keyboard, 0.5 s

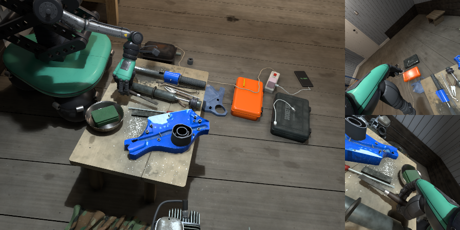R -121 878 932, 0 100 0, -35 0 -93, 17, tips 15 32 124, 23 63 125, 6 63 125, -9 41 57, -21 40 53. L 90 503 1139, 0 100 0, -100 0 8, 96, tips 15 12 123, 21 -106 124, 4 -106 125, -13 -107 122, -28 -104 102. Camera 929, 6 74 67, 100 -8 0

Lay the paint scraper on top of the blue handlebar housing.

R> d5 r17 s5 x15 ring -1 2 -1 little -1 2 -2
